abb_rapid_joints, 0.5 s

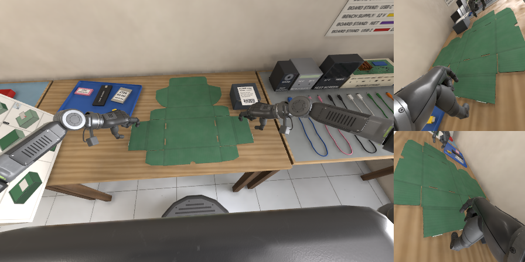R joints 58 65 -86 95 108 -28 -48, 448 -260 818, 7 12 -99, 56 82 14, 38, tips 15 12 115, 15 85 121, 6 44 74, -10 40 66, -22 39 60. L joints 28 59 -45 96 90 -43 -42, 444 263 817, 7 -11 -99, -57 81 -13, 41, tips 15 -7 120, 15 -83 117, 6 -44 74, -10 -40 66, -21 -39 60. Torso joints 329. Base. Head -3 58. Camera 69 -4 1406, 52 -3 -85, -6 -100 0
T_ROB_R: MoveAbsJ [57.9,64.9,-85.6,95.1,108.5,-27.9,-48.3], vmax, fine, tool0;
T_ROB_R: g_MoveTo 37.5;
T_ROB_R: Set_thumb [15.4,11.7,114.7];
T_ROB_R: Set_index [15.4,84.6,120.6];
T_ROB_R: Set_middle [6.1,43.7,74.2];
T_ROB_R: Set_ring [-10.3,40.4,66.2];
T_ROB_R: Set_little [-21.7,39.3,59.9];
T_ROB_L: MoveAbsJ [27.9,59.3,-44.7,96.1,90.1,-42.9,-42.3], vmax, fine, tool0;
T_ROB_L: g_MoveTo 40.9;
T_ROB_L: Set_thumb [15.2,-7.4,120.1];
T_ROB_L: Set_index [15.0,-83.0,117.3];
T_ROB_L: Set_middle [5.9,-43.6,74.4];
T_ROB_L: Set_ring [-9.7,-40.2,66.3];
T_ROB_L: Set_little [-21.4,-39.2,59.5];
Set_torso [329.5];
Set_base [0.0,0.0,0.0];
Set_head [-3.5,57.7];

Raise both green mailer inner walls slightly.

T_ROB_R: MoveAbsJ [57.8,64.9,-85.6,95.1,108.4,-27.8,-48.4], vmax, fine, tool0;
T_ROB_R: g_MoveTo 28.3;
T_ROB_R: Set_thumb [16.1,17.4,106.2];
T_ROB_R: Set_index [15.9,76.8,107.7];
T_ROB_R: Set_middle [6.1,43.7,74.1];
T_ROB_R: Set_ring [-10.4,40.4,66.0];
T_ROB_R: Set_little [-21.5,39.3,59.9];
T_ROB_L: MoveAbsJ [27.9,59.3,-44.8,96.2,89.9,-42.7,-42.2], vmax, fine, tool0;
T_ROB_L: g_MoveTo 28.3;
T_ROB_L: Set_thumb [15.7,-16.6,106.5];
T_ROB_L: Set_index [16.0,-75.2,107.1];
T_ROB_L: Set_middle [6.9,-43.6,74.4];
T_ROB_L: Set_ring [-10.7,-40.2,66.3];
T_ROB_L: Set_little [-20.7,-39.3,59.6];
Set_base [0.0,-0.1,0.0];
